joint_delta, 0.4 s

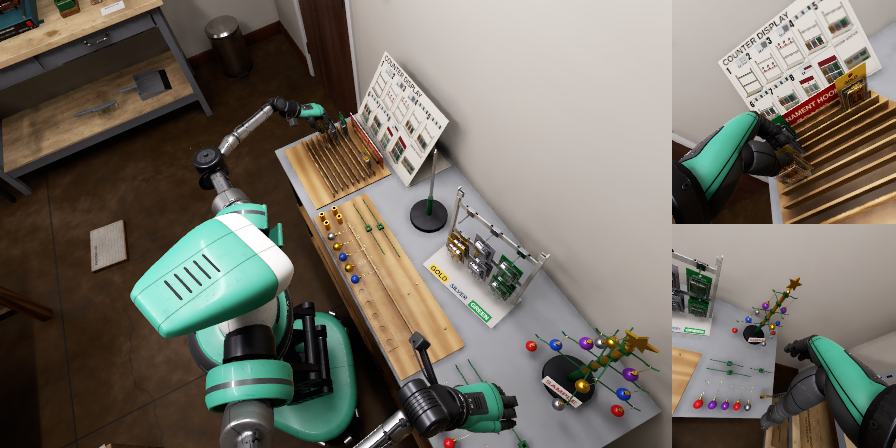R joints -2 128 36 95 114 -72 27, 506 -309 433, 0 0 -100, 100 0 0, 96, tips 15 -12 123, 21 106 124, 4 106 125, -13 107 122, -28 104 102. L joints 107 121 -101 76 119 -48 -38, 287 741 118, 20 -6 -98, -93 -31 -17, 0, tips 15 -42 124, 24 -54 125, 5 -53 125, -10 -42 56, -22 -41 51. Torso joints 223. Base. Camera 354 -392 1301, -5 51 -86, 98 -12 -13

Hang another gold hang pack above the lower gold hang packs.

L480503548508487473524500t501487495i499506498m500507496r500500500l500500500
